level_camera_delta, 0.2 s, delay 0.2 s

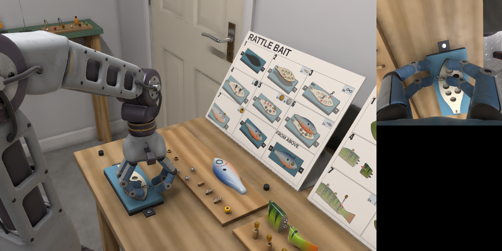R -91 565 672, 5 99 -13, -95 0 -32, 24, tips 18 -20 131, 18 20 130, -18 20 131, -18 -20 131. Camera 589, 0 50 86, 100 0 0

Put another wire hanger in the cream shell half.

R503487499500499500501t500499501i500500500m500500500r500500500
